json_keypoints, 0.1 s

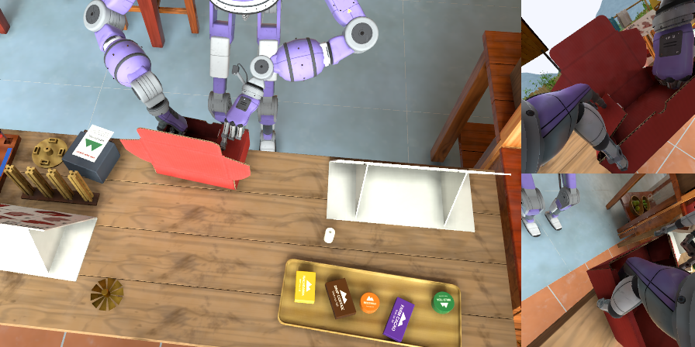R 495 -172 802, 40 -28 -87, -19 90 -39, 0, tips 21 33 123, 17 52 123, 7 45 63, -10 43 55. L 501 31 864, 35 -14 -93, -86 34 -38, 69, tips 15 13 123, 15 -99 125, 6 -44 75, -10 -40 66. Base. Camera 1316 214 2142, -48 -6 -88, -10 100 -2
{"right": {"points": [446.9, -137.6, 906.1, 497.3, -180.9, 805.6, 493.4, -162.8, 797.9], "thumb": [20.8, 33.5, 123.4], "index": [16.9, 51.7, 123.5], "middle": [6.8, 45.3, 62.8], "ring": [-10.0, 43.3, 55.5]}, "left": {"points": [458.8, 47.6, 975.4, 462.7, 46.4, 847.4, 539.4, 15.6, 881.2], "thumb": [15.4, 12.7, 122.9], "index": [15.1, -99.5, 125.1], "middle": [6.3, -43.8, 74.5], "ring": [-9.8, -40.2, 65.8]}, "base": [0.0, 0.0, 0.000]}

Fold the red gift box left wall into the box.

{"right": {"points": [446.7, -138.4, 897.2, 496.1, -182.8, 796.8, 492.1, -164.9, 788.9], "thumb": [19.8, 66.8, 107.4], "index": [22.7, 22.8, 105.8], "middle": [6.8, 45.3, 62.9], "ring": [-9.9, 42.9, 55.9]}, "left": {"points": [477.8, 39.0, 971.6, 465.4, 44.9, 844.6, 542.8, 10.2, 865.4], "thumb": [15.4, 12.6, 123.4], "index": [17.2, -95.5, 126.1], "middle": [6.3, -43.9, 74.0]}}
